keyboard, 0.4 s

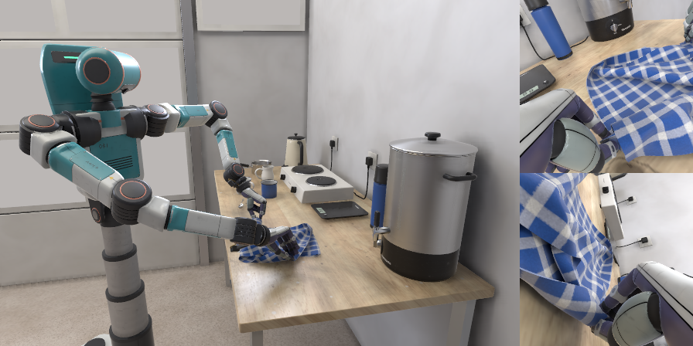R 86 557 969, 61 79 0, 34 -26 91, 0, tips 16 39 123, 22 55 121, 7 51 125, -12 48 120, -28 49 106. L -24 564 1261, -4 94 -34, -99 1 14, 0, tips 17 -47 121, 16 -60 122, 7 -34 72, -8 -28 64, -17 -31 57. Camera 1478, -1 28 96, 100 2 0

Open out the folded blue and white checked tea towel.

R> a6 r22 s10 L> a3 r18 w20
